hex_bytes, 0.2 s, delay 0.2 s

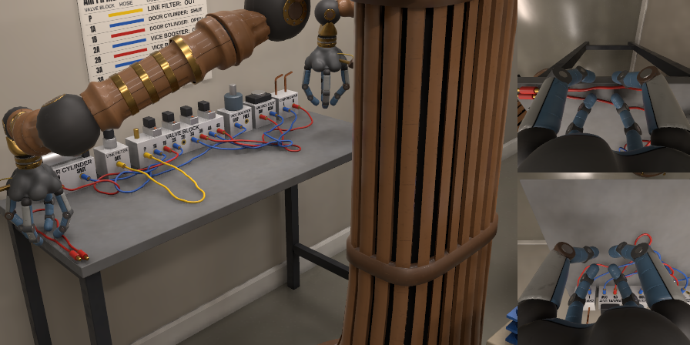R 187 628 2014, -3 100 3, -100 -4 5, 33, tips 0 -26 179, 27 0 179, 0 27 179, -27 0 179. L -567 749 1413, 0 100 1, -100 0 4, 49, tips 0 35 179, 35 0 179, 1 -34 178, -34 1 178. Base. Camera 766, -2 40 92, 100 4 0

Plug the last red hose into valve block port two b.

800800800800800800D458008008008008008008008008008008008008387C87F9800800800BE78008008008008008008008008007F27F7803800800800
